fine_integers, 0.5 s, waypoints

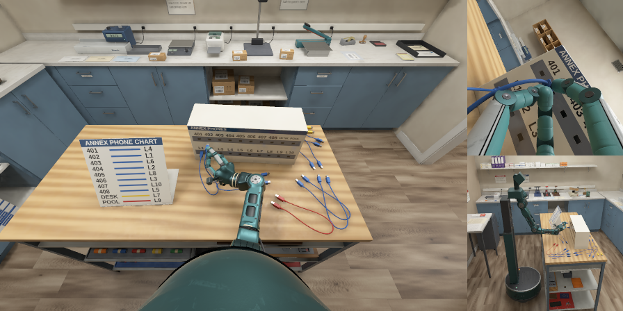R 619 102 143, 77 60 23, 39 -72 57, 8, tips 0 -6 151, 17 10 155, 10 -6 133. Base. Head 0 50. Camera 107 0 731, 64 0 -77, 0 -100 0
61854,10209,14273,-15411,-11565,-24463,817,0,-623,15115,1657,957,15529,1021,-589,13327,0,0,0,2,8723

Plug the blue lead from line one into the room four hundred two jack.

62258,10215,14447,-15478,-11932,-24409,0,0,1043,14078,-223,-120,14480,984,-584,13409,8,0,3,8,8723
